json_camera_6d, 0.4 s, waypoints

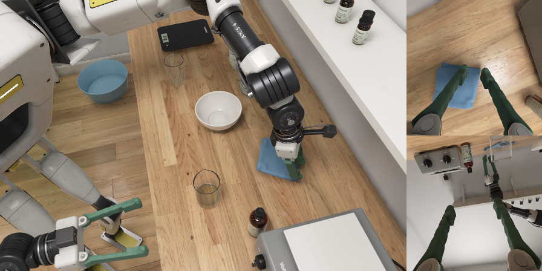R -137 191 664, 97 -22 11, -24 -77 59, 90. L 259 87 875, 34 59 73, -34 80 -49, 30. Camera 828, -6 -59 -80
{"right": {"position": [-0.137, 0.191, 0.664], "rotation": [0.045, 0.599, 0.799, -0.241, -0.770, 0.591], "gripper": 0.090}, "left": {"position": [0.259, 0.087, 0.875], "rotation": [0.877, 0.077, -0.475, -0.338, 0.802, -0.493], "gripper": 0.030}}

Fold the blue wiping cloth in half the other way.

{"right": {"position": [-0.137, 0.191, 0.664], "rotation": [0.045, 0.599, 0.799, -0.240, -0.770, 0.591], "gripper": 0.090}, "left": {"position": [0.253, 0.098, 0.886], "rotation": [0.898, 0.134, -0.419, -0.353, 0.787, -0.505], "gripper": 0.023}}
